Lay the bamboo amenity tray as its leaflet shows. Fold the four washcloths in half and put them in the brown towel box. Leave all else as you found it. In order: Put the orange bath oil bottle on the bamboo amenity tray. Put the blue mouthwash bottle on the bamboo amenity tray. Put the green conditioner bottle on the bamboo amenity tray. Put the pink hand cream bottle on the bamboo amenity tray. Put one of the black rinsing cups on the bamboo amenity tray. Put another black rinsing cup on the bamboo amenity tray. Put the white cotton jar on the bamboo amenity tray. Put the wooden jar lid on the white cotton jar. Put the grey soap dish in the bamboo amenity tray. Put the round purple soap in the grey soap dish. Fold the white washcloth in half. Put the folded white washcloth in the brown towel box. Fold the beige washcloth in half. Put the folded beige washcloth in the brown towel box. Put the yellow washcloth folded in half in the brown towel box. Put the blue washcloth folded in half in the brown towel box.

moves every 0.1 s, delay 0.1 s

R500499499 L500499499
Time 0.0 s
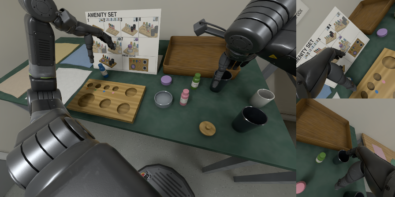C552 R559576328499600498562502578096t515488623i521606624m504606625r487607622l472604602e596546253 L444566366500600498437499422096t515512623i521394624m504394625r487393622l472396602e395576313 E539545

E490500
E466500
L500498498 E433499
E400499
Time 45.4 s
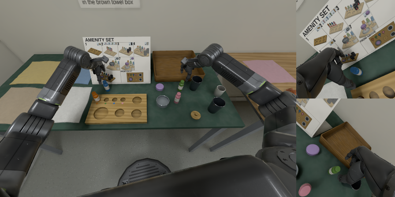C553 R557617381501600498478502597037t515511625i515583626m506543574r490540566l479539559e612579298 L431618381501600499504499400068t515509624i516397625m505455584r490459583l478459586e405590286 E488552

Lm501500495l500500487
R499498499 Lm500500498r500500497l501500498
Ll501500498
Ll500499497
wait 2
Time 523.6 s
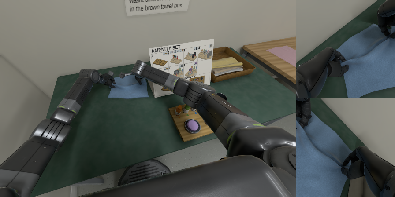C553 R488643392513599500477503597000t515536624i517553624m506545563r490543556l478542551e551588321 L442647384524597495500494400000t516450621i515429624m507457571r490460563l479461557e416600284 E488552

Lm500500497r500500497
Li502512498m500500497r500500497l500500498
Lm500500497l500500498
Lm500500497r500499497l500500498
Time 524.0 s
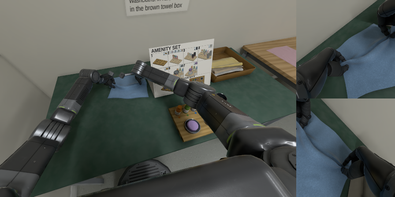C553 R488643392513599500477503597000t515536624i517553624m506545563r490543556l478542551e551588321 L442647384524597495500494400000t516449622i515429624m507457567r490460560l479461554e416600285 E488552

Ll500499498
R499498499 L501499498500501500500t500492497m500499498
R499496499 L501498498500501499500r499499499
R499494500501500500500 L500495497501501499500l500499499
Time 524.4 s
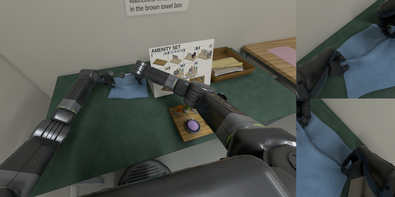C553 R488643392513599500477503597000t515536624i517553624m506545563r490543556l478542551e551588321 L442647384524597495500495400000t516450622i515429625m507456564r491459557l479460552e416600284 E488552

R499493500501501500500 L499492498501502499500t500491496i501512497m500499499r499498499
R499492499 L498490498502502499500
R498491499 L499489498502502498500i501512497l500499500
R498490499501500500500 L499490497502502498500
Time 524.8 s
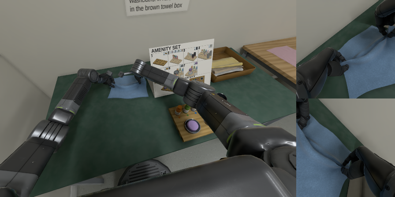C553 R488640392513599501478502598000t515536624i517553624m506545563r490543556l478542551e551588321 L442645384525597496498496400000t516449622i515429625m507455563r490457556l478459551e415600284 E488552

R498489498 L499488497502502498500
R498488498501500501500 L498486497502502499500
R498487498501500501500 L498485497502501499500
R496486497501499501500 L498484497
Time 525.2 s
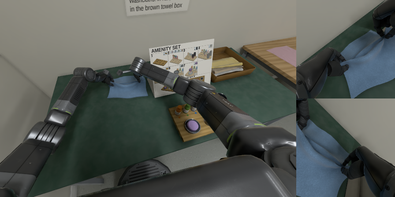C553 R487637392512599502478501598000t515536624i517553624m506545563r490543556l478542551e551587322 L441640383527596497495499400000t516449622i515429625m507455563r490457556l478458551e412600282 E488552

R495485497501499501500 L497484497501500500500
R495485496501498501500 L495482497502500500500
R495484495501498502500 L494481496
R495483495500497502500 L494481495501499500500
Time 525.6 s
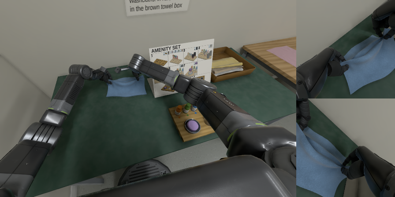C553 R484631391511599504477499597000t515536624i517553624m506545563r490543556l478542551e551585322 L440634382528596500495501400000t516449622i515429625m507455563r490457556l478458551e410599281 E488552

R494481495501497502500 L494479495501499501500
R494481497501498502500 L494479496501499501500
R495482497501498502500 L494480496501499501500
R496482497501498502500 L494481496502499500500
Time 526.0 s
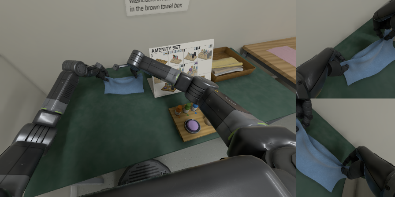C553 R482625390508600505473497596000t515536624i517554624m506545563r490543556l478542551e552584323 L437626381527596501496503400000t516449622i515429625m507455563r490457556l478458551e407598280 E488552

R496483497502498501500e502492503 L494482496502499500500
R497483497502498501500 L495483495502499500500
R497485497 L496483495502499501500
R497486496501499502500 L497484496502499501500
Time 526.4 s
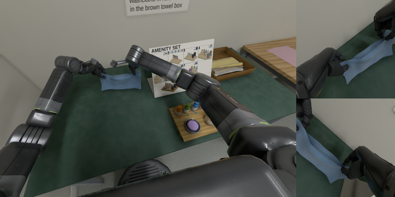C553 R480618389506600508471494595000t515536624i517554624m506545563r490543556l478542551e553581324 L434620380527596504497505400000t516449622i515429625m507455563r490457556l478458551e404597279 E488552

R497486496502499502500 L498483496502499501500
R498486497502499501500 L498484496502499501500
R498486497502499501500 L498485496502499501500
R498487497 L498487496502499501500
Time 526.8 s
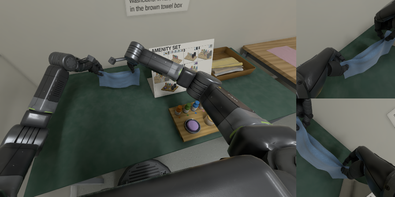C553 R478613388504599510470492595000t515536623i517554624m506545563r490543556l478542551e554580325 L433613378525596507499508400000t516449622i515429625m507455563r490457556l478458551e402596279 E488552

R499488498502499501500 L499488496502499500500
R499489498502498501500 L499488496502499500500
R499489498 L499489496502499501500
R499490497501499501500 L500489495
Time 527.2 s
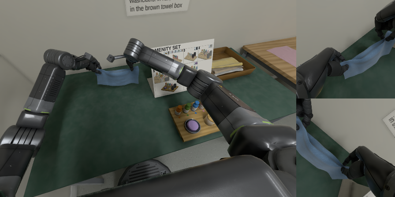C553 R478608388503599512468489594000t515536623i517554624m506545563r490543556l478542551e554578325 L432609377525596511500511401000t516449622i515429625m507455563r490457556l478458551e400595278 E488552

R499491496501499501500 L500490495502499501500
R499492496501499501500 L499491496
R499493497501500501500 L499494497
hold
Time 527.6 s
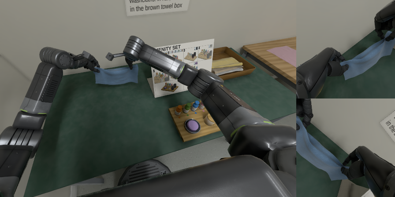C553 R477605387501599514467487593000t515536623i517554624m506545563r490543556l478542551e555578325 L431605376523596513501513401000t516449622i515429625m507455563r490457556l478458551e399595277 E488552

hold
hold
L501498499
hold
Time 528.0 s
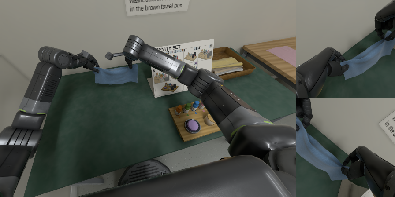C553 R476604387501599514467487594000t515536623i517554624m506545563r490543556l478542551e555578325 L431605376523596513501513401000t516449622i515429625m507455563r490457556l478458551e399594277 E488552

R501498499 L502498500
L502498500
hold
hold
hold
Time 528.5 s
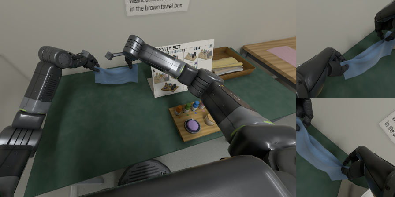C553 R476604387501599514467487594000t515536623i517554624m506545563r490543556l478542551e554577325 L431604376523596513501513401000t516449622i515429625m507455563r490457556l478458551e399594277 E488552

R501499499
hold
hold
hold
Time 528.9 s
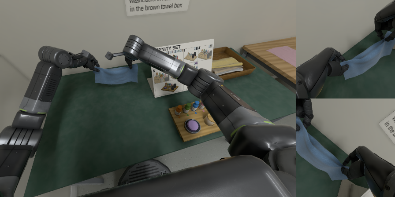C553 R476604387501599514467487594000t515536623i517554624m506545563r490543556l478542551e554577325 L431604376523596513501513401000t516449622i515429625m507455563r490457556l478458551e399594277 E488552

hold
hold
R502497496501500500500 L502496495501500500500
R503494493502499501500 L503494492502500500500
R504491489 L504491489503500501500
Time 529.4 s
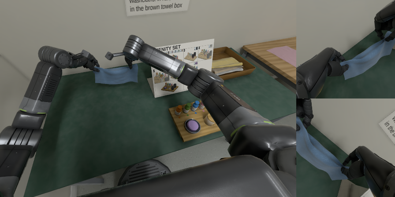C553 R477604386501599515467486593000t515536623i517554624m506545563r490543556l478542551e556578325 L432604375524596514501514401000t516449622i515429625m507455563r490457556l478458551e398595276 E488552

R505489488502500502500 L505490488503500501500
R506489486502500502500 L505488486503500500500
R506489484503500502500e512499500 L505488484503499500500
R506487481503500502500 L507487482504500501500
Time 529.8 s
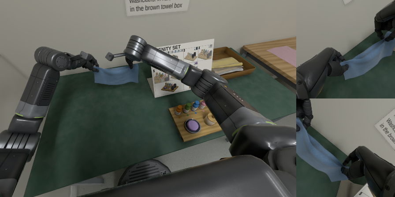C553 R478601382498598518467483593000t515536623i517554624m506545563r490543556l478542551e559578325 L433601371523596517501518402000t516448622i515429625m507455563r490457556l478458551e397596274 E488552

R507485478504500502500 L508486481504500501500
R509484477504500503500 L508485478504500501500i502513497e491500489
R511483476504499503500 L509484476505500501500
R514484477504500503500 L510485476505500501500
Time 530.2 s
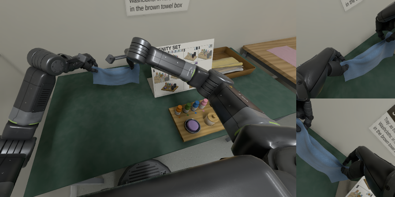C553 R480595374495597523467477592000t515537623i517554624m506545563r490543556l478542551e564578325 L435595364522595523502523403000t516448622i515429625m507455563r490457556l478458551e394597270 E488552

R515486478503500502500 L512487478505500501500
R517488480503500502500 L514489481504500501500
R518489482503500502500 L516491484504500501500
R517490484503500502500 L517493486503500501500
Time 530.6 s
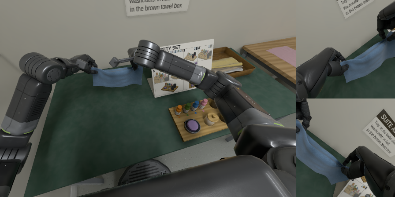C553 R487589365491595529468470590000t515537623i517554624m506545563r490543556l478542551e573579323 L440590355520593530501531405000t516448621i515429625m507455563r490457556l478458551e392599266 E488552

R516490486502500502500 L517493487503500501500
R515491488502501501500 L516493489
R514493489502501501500 L516494490502500500500
R514494490 L514494492502500501500
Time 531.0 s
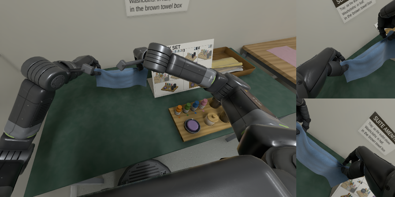C553 R492586361489594532470466589000t515537623i517554624m506545563r490543556l478542551e577580322 L446588351519592533501534406000t516448621i515429625m507455563r490457556l478458551e393600267 E488552

R513494490501500501500e515495497 L512495492502500501500
R513494492501500501500e514496497 L510495493502500501500
R512495493501500501500 L511496493
R510496494 L510497494501500500500
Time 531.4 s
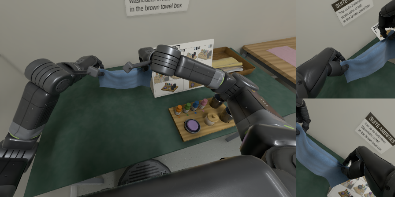C553 R497584357488593534471464589000t515537623i517554624m506545563r490543556l478542551e583578320 L451586348518591536501537407000t516448621i515429625m507455563r490457556l478458551e395600269 E488552

R508497495501500500500 L509497495
R505498496 L505498497501500500500
hold
hold
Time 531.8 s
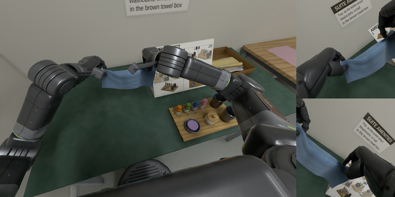C553 R500583356488593535471463588000t515537623i517554624m506545563r490543556l478542551e586578319 L454585347518591537501538407000t516448621i515429625m507455563r490457556l478458551e397601270 E488552

hold
hold
hold
L500500499
